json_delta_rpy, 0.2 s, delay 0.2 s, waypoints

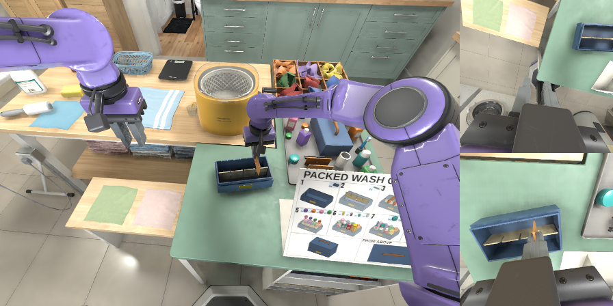R 580 -92 116, 0 0 -100, 13 -99 0, 2. L 440 217 351, 0 0 -100, 0 -100 0, 22. Base. Head 0 52. Camera 125 0 702, 62 0 -79, 0 -100 0

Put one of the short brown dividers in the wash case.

{"right": {"position": {"x": -1.4, "y": 0.0, "z": -3.0}, "rotation": {"roll": 0.0, "pitch": 0.0, "yaw": -0.2}, "grip": 0.00}, "left": {"position": {"x": 0.7, "y": -0.1, "z": 0.2}}, "base": {"forward": -0.1, "left": 0.0, "turn_left": 0.0}, "head": {"pan": 0.5, "tilt": -0.3}}
